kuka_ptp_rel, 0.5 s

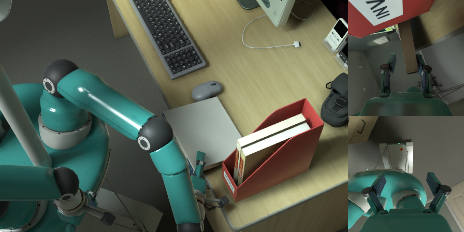R joints -24 2 141 -24 49 42, 285 -145 232, 0 0 -100, 0 -100 0, 96. L joints -16 86 71 -63 108 55, 460 202 55, -26 94 -22, -28 -29 -91, 49. Torso joints 530. Camera 738 -489 1489, -24 48 -84, 93 37 -5

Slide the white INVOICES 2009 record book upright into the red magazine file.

R: PTP_REL {A1 0.05, A2 0.00, A3 -0.01, A4 0.00, A5 -0.01, A6 -0.05}
L: PTP_REL {A1 -0.35, A2 -3.93, A3 2.84, A4 -0.20, A5 0.38, A6 -0.95}
L: GRIP(0.0)
